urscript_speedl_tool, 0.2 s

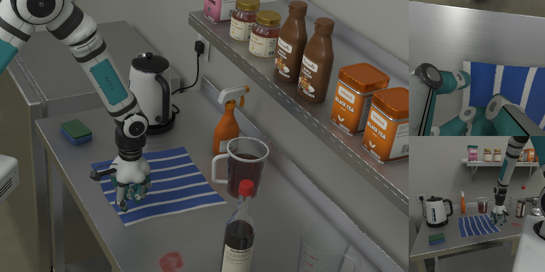R -105 1135 1411, 0 100 0, 34 0 94, 33, tips 0 -24 147, -21 8 88, 14 20 146, -14 20 146, 14 5 112. Camera 2060, 5 54 84, 100 -8 0

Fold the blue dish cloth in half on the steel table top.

speedl(in_tool([-0.010, -0.010, 0.105, 0.00, 0.00, 0.00]), a=5)
rq_move(202)
set_thumb([0.000, 0.000, 0.000])
set_index([0.000, 0.000, 0.000])
set_middle([0.000, 0.000, 0.000])
set_ring([0.000, 0.000, 0.000])
set_little([0.000, 0.000, 0.000])
